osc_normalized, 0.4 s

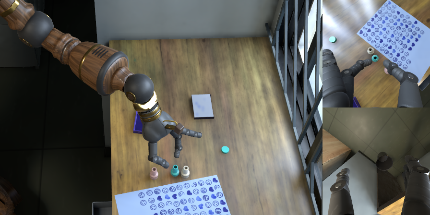R 699 -236 87, 0 0 -100, 0 100 0, 126, tips 0 -75 145, 23 74 147, 0 74 147, -23 74 147. L 660 417 75, 53 0 -85, 0 -100 0, 26, tips 0 26 144, 23 -100 132, 0 -18 145, -23 -100 132. Camera 1107 -224 1339, -37 48 -80, 76 65 4

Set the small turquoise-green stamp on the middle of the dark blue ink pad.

[0.000, 0.000, 0.000, 0.000, 0.000, 0.000, -1.00, 0.000, 0.000, 0.000, 0.000, 0.000, 0.000, 0.000, 0.000, 0.000, 0.000, 0.000, 0.000, 0.050, 0.034, -0.198, 0.000, 0.000, 0.000, 0.46, 0.000, 0.011, 0.004, 0.000, -0.006, -0.008, 0.000, -0.041, 0.006, 0.000, -0.006, -0.009]
